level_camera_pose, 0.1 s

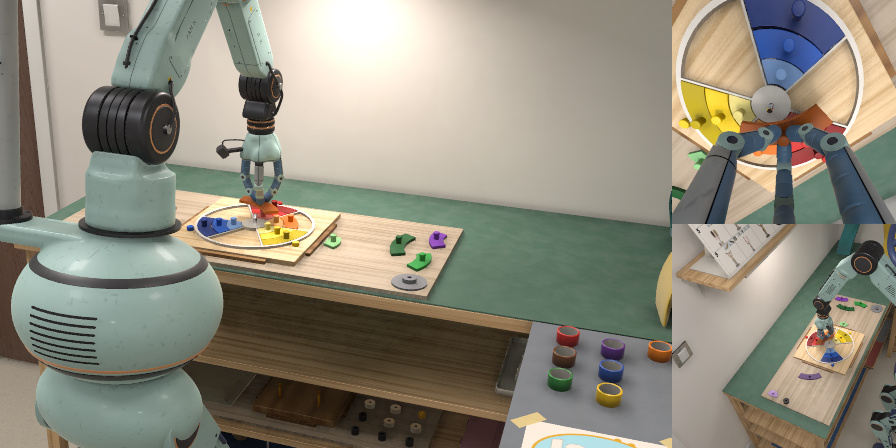R -153 654 1836, -1 100 0, 2 0 100, 7, tips 0 -12 146, 9 6 146, -10 6 146. Base. Camera 734, 1 36 93, 100 -2 0
R462663709499600500502500600007t500500500i500500500m500500500 B500500500

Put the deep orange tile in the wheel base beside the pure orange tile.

R475664709500600500532500595000t500511494i487492492m514492491
